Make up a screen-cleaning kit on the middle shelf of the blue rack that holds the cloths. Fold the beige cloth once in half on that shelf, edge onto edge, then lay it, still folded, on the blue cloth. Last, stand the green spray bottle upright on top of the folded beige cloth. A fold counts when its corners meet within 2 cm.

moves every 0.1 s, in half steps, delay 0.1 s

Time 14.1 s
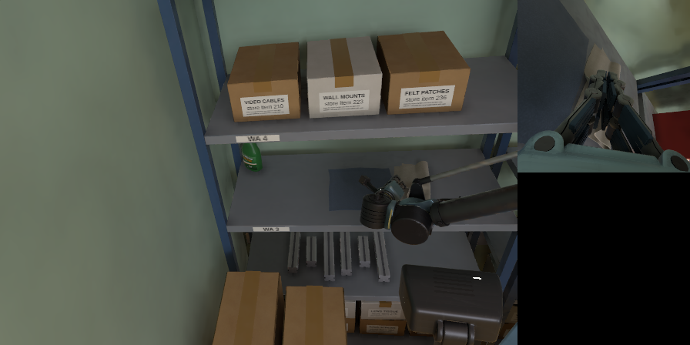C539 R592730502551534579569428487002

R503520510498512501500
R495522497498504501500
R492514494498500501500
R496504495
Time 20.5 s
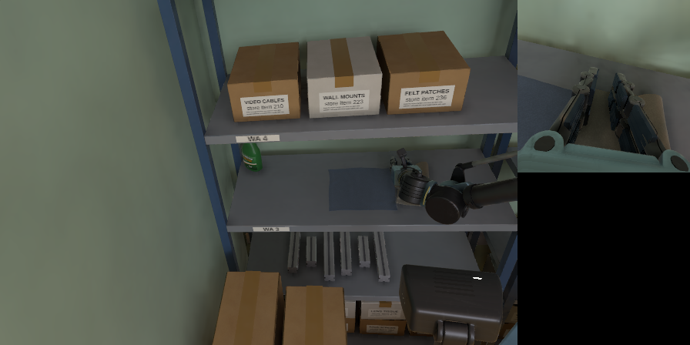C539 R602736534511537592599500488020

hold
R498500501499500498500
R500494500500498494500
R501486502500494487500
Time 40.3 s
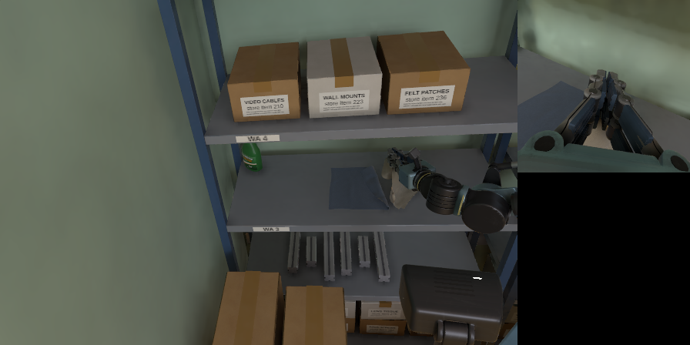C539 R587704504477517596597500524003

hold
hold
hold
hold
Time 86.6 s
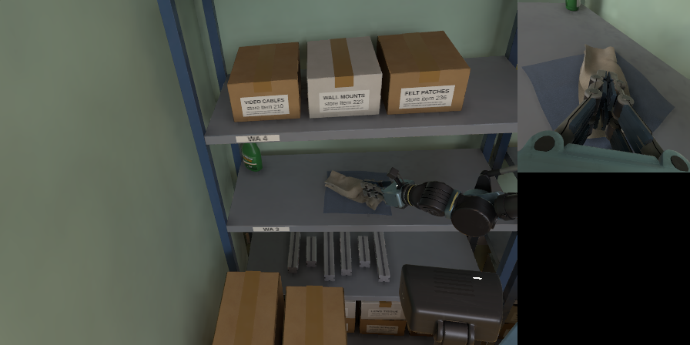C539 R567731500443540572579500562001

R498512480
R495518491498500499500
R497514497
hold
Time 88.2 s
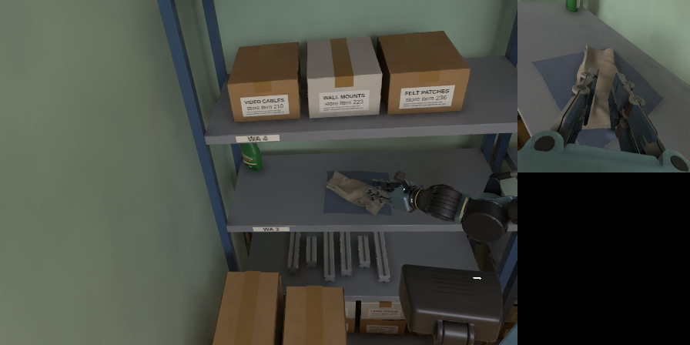C539 R573726492448539576581494559024

R561476451512512478500
R549484461511510480500
R529492477507506488500
R511496488
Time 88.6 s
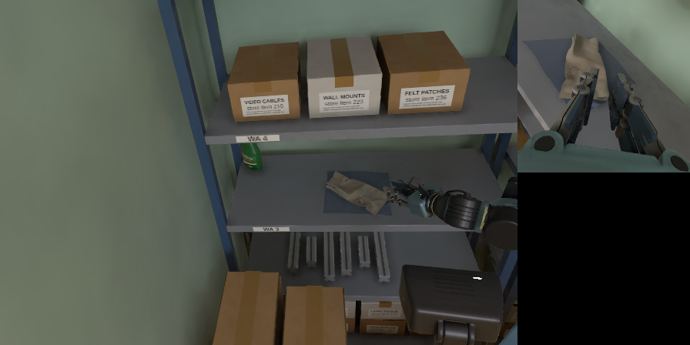C539 R585721483460539583583477551024

R503500497501502498500
hold
hold
R478498504499502504494
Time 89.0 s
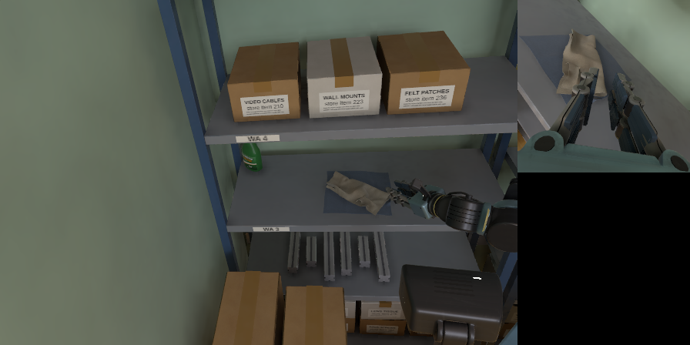C539 R586721482461539583583476550024

R457496509498504507500
R428492519497508511500
R413492524496512516500
R398490530497514518500
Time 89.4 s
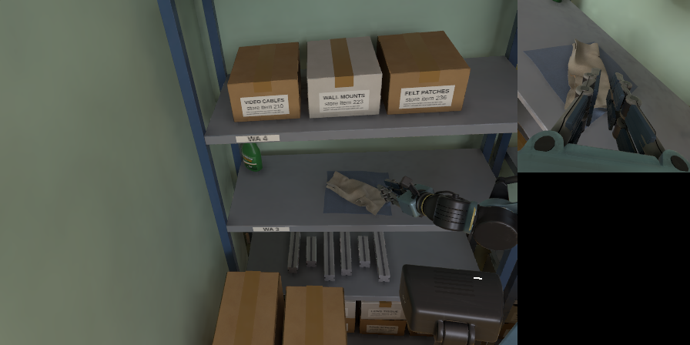C539 R576720485462538584586481547018

R394490529496514520500
R393490532496514520500
R393492534497514520500
R394496536497512520500
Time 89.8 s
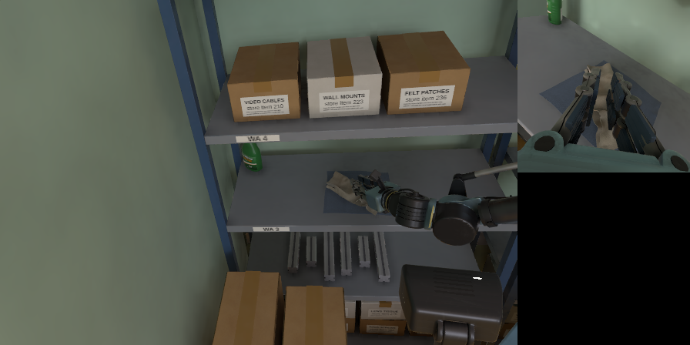C539 R556718492466536587592495538018

R395498539497512520500
R398502543497512518500
R397504545499512517500
R399508545499512517500
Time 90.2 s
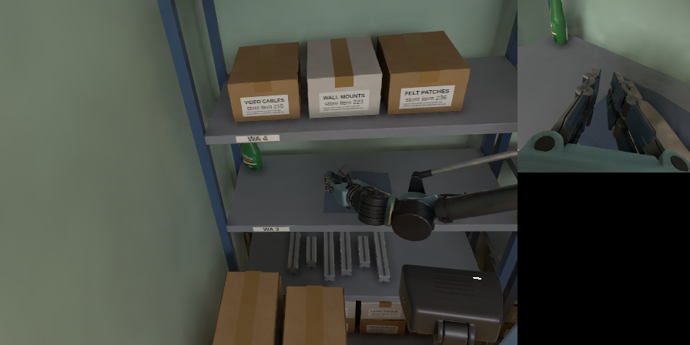C539 R535718500470533589595507530018

R399508545499510519500
R400506544499510517500
R408506542498510515500
R424504533500508513500
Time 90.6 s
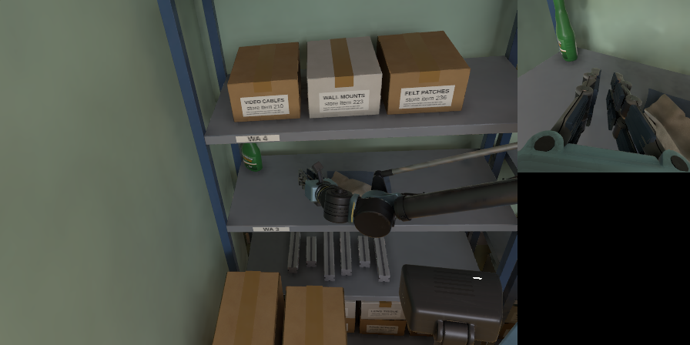C539 R515720509473531591596519522018

R446504522501504510500
R472502510502502506500
R488500503
R498498499500500500500
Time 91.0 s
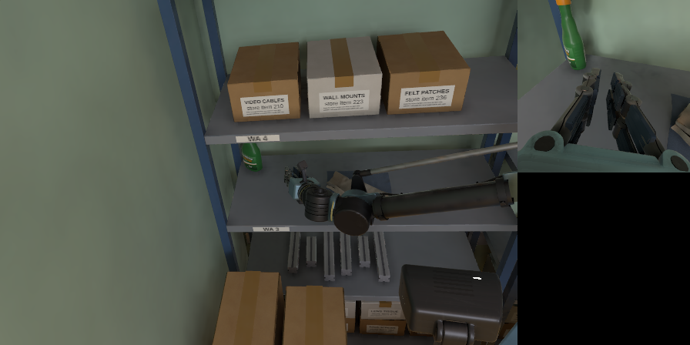C539 R506721514475529592595525518018

hold
hold
R487502512503494497540
R475504528507488494540
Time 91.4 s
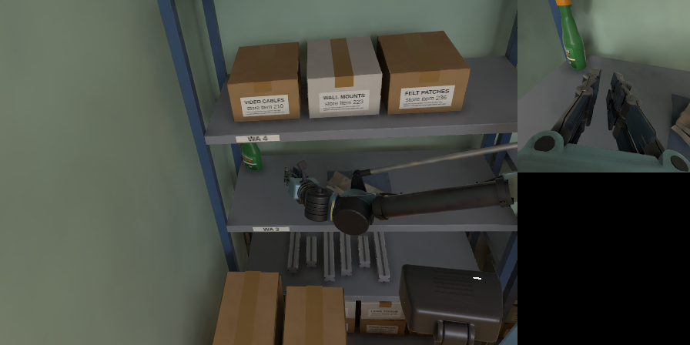C539 R506720514475529592595525518018

R458506550510482491540
R447506562514476490540
R438508573517470487535
R437508575519468486500
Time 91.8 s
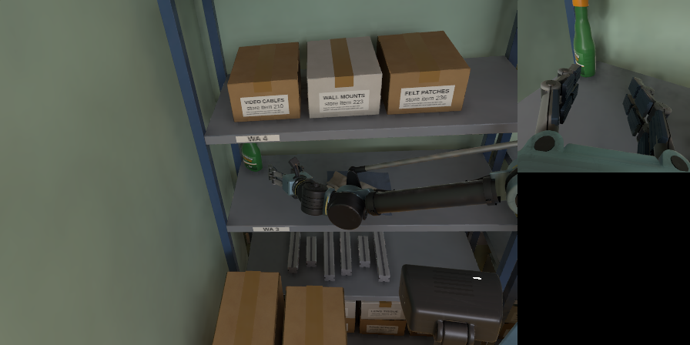C539 R497722524464525590593517533083

R437508575517470487500
R439508570516472489500
R452506556514476490500
R466504541510482493500
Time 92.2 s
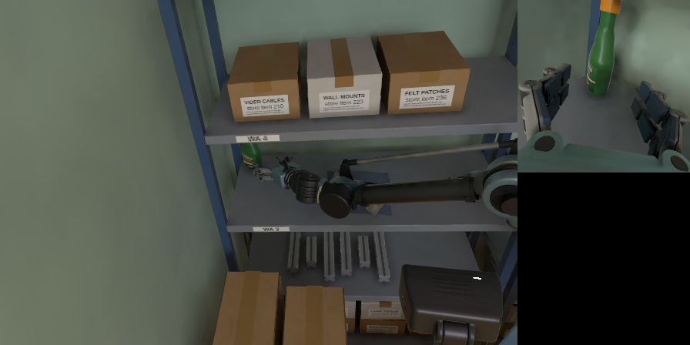C539 R485724539449519584586504551096

R481502520
R492500509502496499500
hold
R498500499
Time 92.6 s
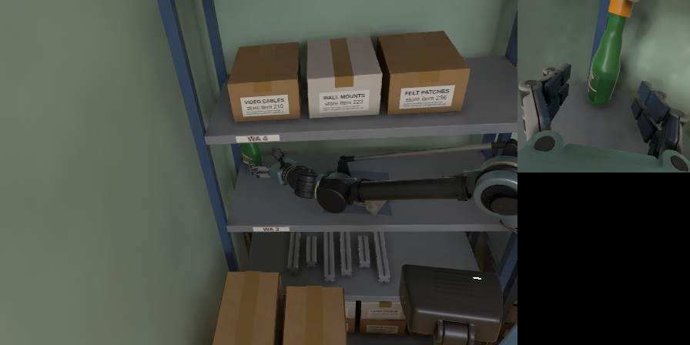C539 R482724543444518581583500556096

hold
hold
R491502511500498500500
R483508526500496500500
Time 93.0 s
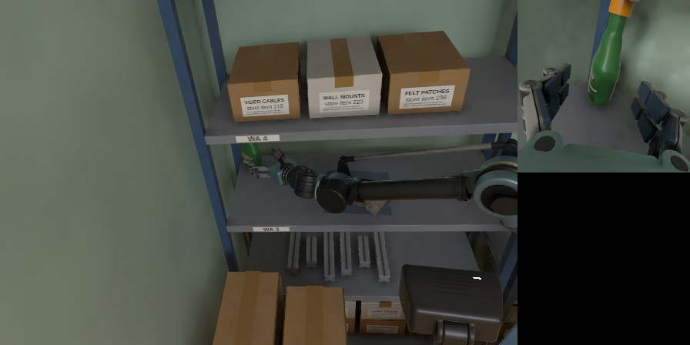C539 R482724543444518581582500557096

R475512541500496500500
R470512546502496499500
R467512545
R469510543500498500500
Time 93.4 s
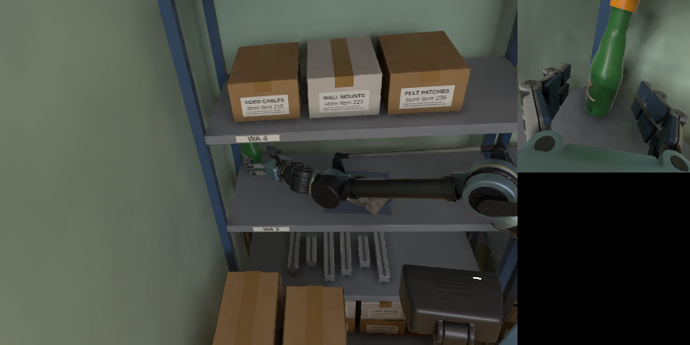C539 R477727551442517580581500559096

R470506538
R472506538
R472506533
R477504528
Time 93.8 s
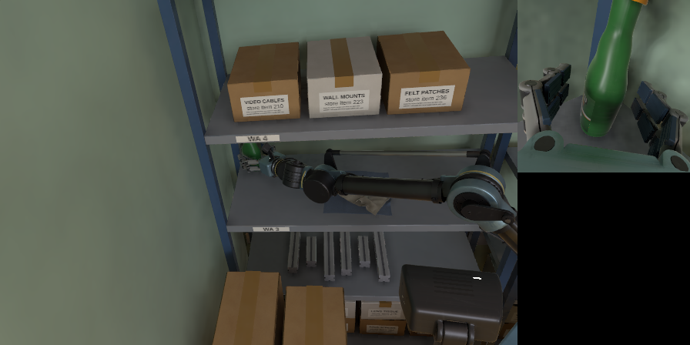C539 R471728559442518579581500559096

R484502517
hold
hold
R499500498500500500460
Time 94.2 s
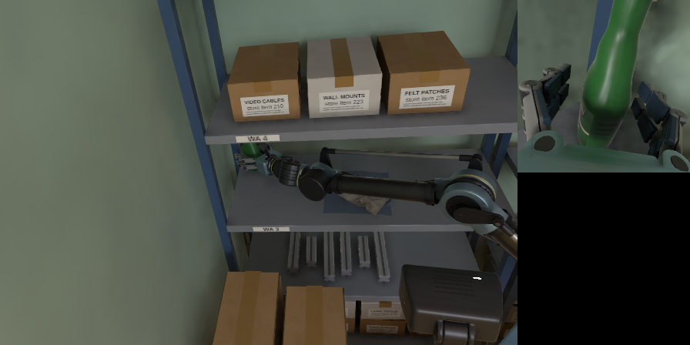C539 R469729563442518579581500559096

R499500498500500500460
R499500498500500500460
R498498499502500499460
R498498499502500499460
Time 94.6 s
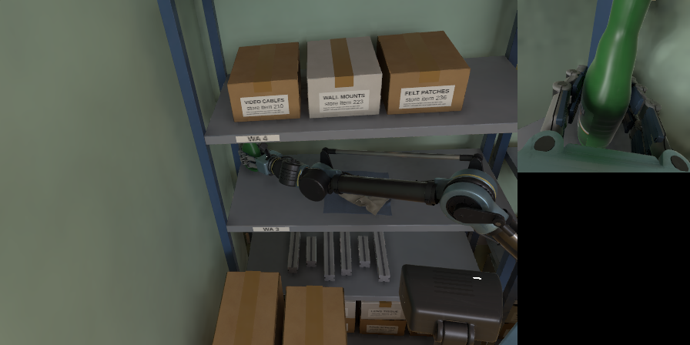C539 R469729562442518579580500559056

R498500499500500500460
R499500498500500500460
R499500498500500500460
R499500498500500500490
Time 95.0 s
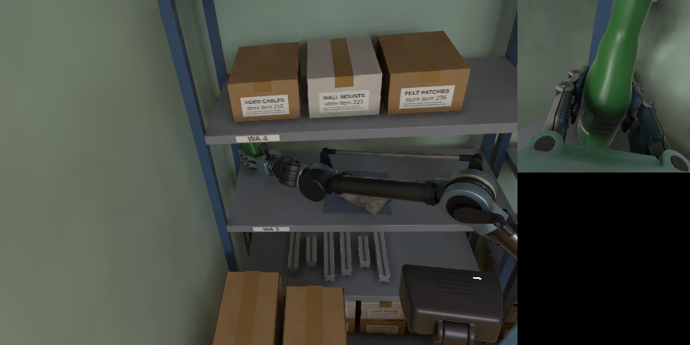C539 R469729562441517579580500559050

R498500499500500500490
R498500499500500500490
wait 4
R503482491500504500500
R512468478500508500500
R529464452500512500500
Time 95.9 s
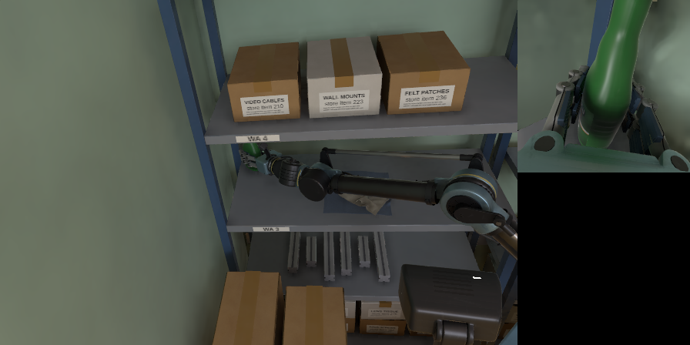C539 R470727562443517580581500558051

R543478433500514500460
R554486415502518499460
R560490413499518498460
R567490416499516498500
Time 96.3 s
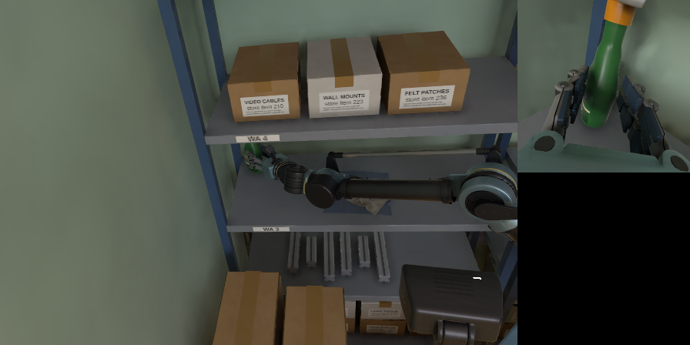C539 R479723548451517586587500550051

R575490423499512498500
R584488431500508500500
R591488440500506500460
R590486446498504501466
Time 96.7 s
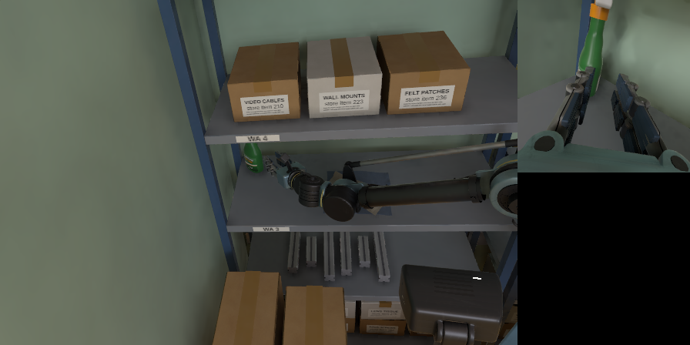C539 R495720534457517589590500544022

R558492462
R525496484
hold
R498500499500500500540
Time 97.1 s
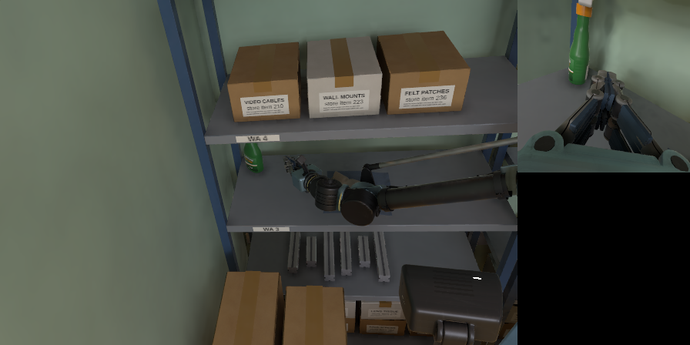C539 R505719528458517589590500543000

R487504506500498500540
R472508517500494500540
R457512530500492500540
R446514535500490500540
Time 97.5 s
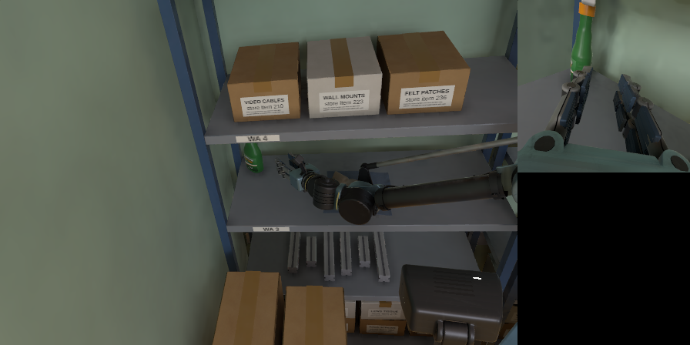C539 R501720530456517588589501545044

R443514540500488500540
R443516540500488500520
R445516539502488499500
R444516537502488499500
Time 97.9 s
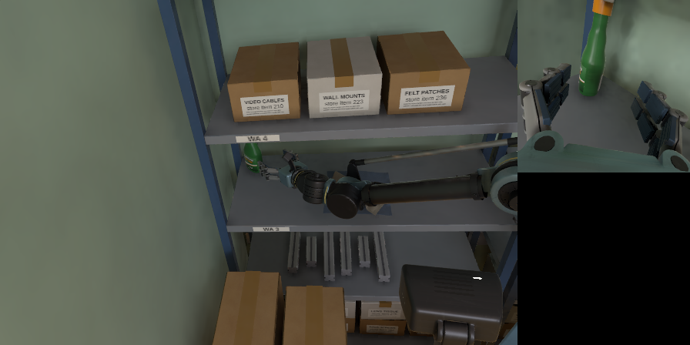C539 R490723538449517585586501551096

R448516543500490500500
R452516548500492500500
R457514550
R461512551
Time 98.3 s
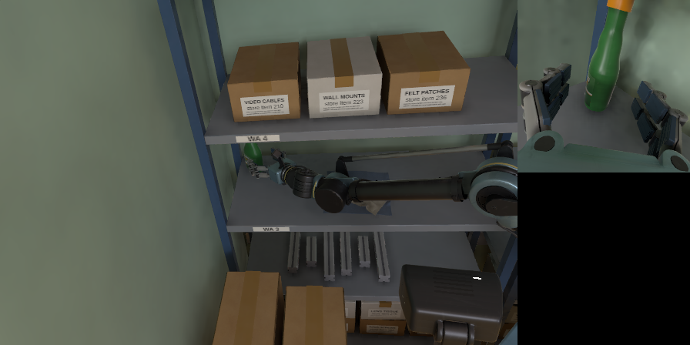C539 R480726547445517581583500556096

R462510549
R465508550
R466506546
R469506543
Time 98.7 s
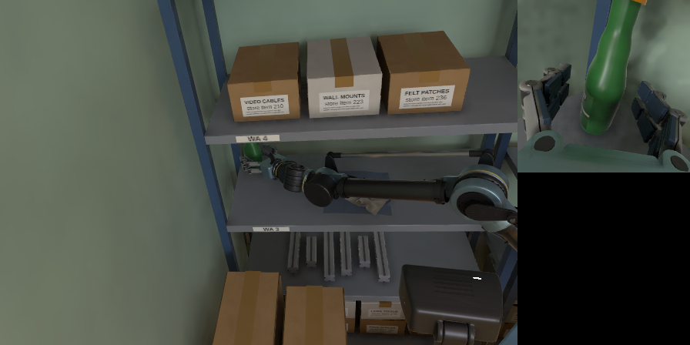C539 R473728557444518581583500557096

R478504525
R491500511
hold
R498500499500500500460
